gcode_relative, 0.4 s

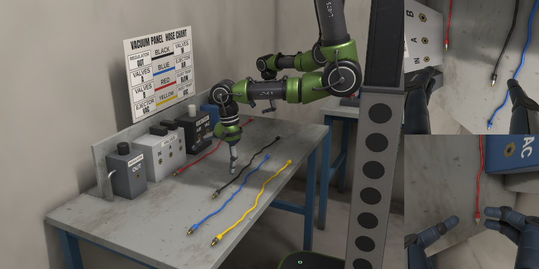R 442 -378 885, 48 0 -88, 88 0 48, 40, tips 0 -29 130, 12 28 130, -12 28 130. L 366 257 922, 48 0 -88, -88 0 -48, 126, tips 0 75 145, 12 -74 147, -12 -74 147. Base. Camera -170 1300 1469, 45 -81 -37, -88 -46 -6

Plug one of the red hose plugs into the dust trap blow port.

T1 G91 G1 X-0.8 Y-1.1 Z-0.1 A0.0 B0.0 C0.0 S39.1
T2 G91 G1 X-0.8 Y-1.2 Z0.6
M100 (base) 66.9 -21.0 -4.3
